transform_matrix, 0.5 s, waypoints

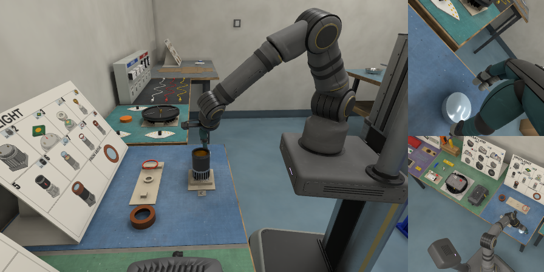R 467 46 864, 0 0 -100, 20 -98 0, 63, tips 12 1 104, 18 77 106, 4 77 105. Base. Camera 377 730 1256, 12 -88 -45, -99 -13 0
matrix: 0.981 0.196 0.000 0.467 0.196 -0.981 0.000 0.046 0.000 0.000 -1.000 0.864; gripper: 0.063; thumb: 0.012 0.001 0.104; index: 0.018 0.077 0.106; middle: 0.004 0.077 0.105
base: 0.000 0.000 0.000

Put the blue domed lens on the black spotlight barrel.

matrix: 0.981 0.195 0.001 0.468 0.195 -0.981 0.001 0.046 0.001 -0.001 -1.000 0.838; gripper: 0.049; thumb: 0.012 0.009 0.104; index: 0.018 0.068 0.106; middle: 0.004 0.070 0.105
